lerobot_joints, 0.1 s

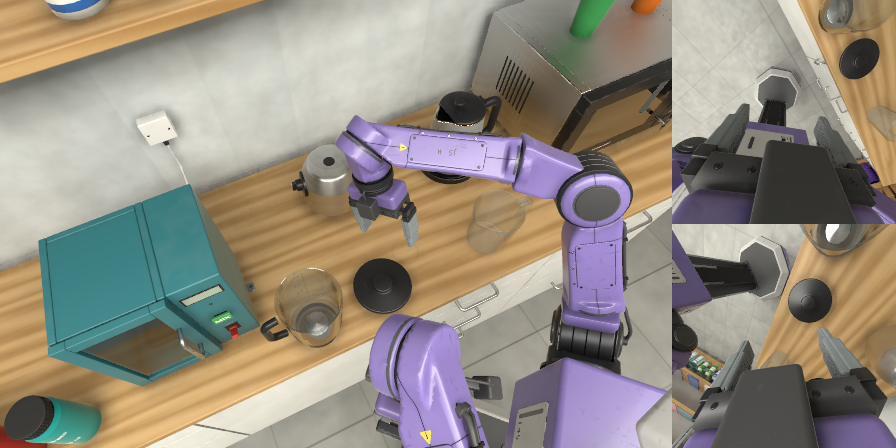R joints 161 25 14 79 116 129 64, 458 -300 303, -29 14 -95, 93 -18 -31, 94. L joints 166 4 56 78 27 -120 94, 359 -17 386, 0 0 -100, 0 -100 0, 94. Torso joints 680. Camera 381 78 1008, 22 -44 -87, -93 -35 -5
{"right_j1.pos": 161.2, "right_j2.pos": 24.9, "right_j3.pos": 14.3, "right_j4.pos": 78.6, "right_j5.pos": 116.2, "right_j6.pos": 129.3, "right_j7.pos": 63.8, "right_grip.pos": 100, "left_j1.pos": 166.0, "left_j2.pos": 4.0, "left_j3.pos": 56.1, "left_j4.pos": 77.7, "left_j5.pos": 27.1, "left_j6.pos": -120.3, "left_j7.pos": 94.3, "left_grip.pos": 100, "t1.pos": 680.1}

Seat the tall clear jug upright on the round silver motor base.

{"right_j1.pos": 161.2, "right_j2.pos": 25.0, "right_j3.pos": 14.5, "right_j4.pos": 78.8, "right_j5.pos": 116.5, "right_j6.pos": 128.7, "right_j7.pos": 64.1, "right_grip.pos": 100, "left_j1.pos": 166.0, "left_j2.pos": 4.0, "left_j3.pos": 56.1, "left_j4.pos": 77.7, "left_j5.pos": 27.1, "left_j6.pos": -120.3, "left_j7.pos": 94.3, "left_grip.pos": 100, "t1.pos": 680.1}
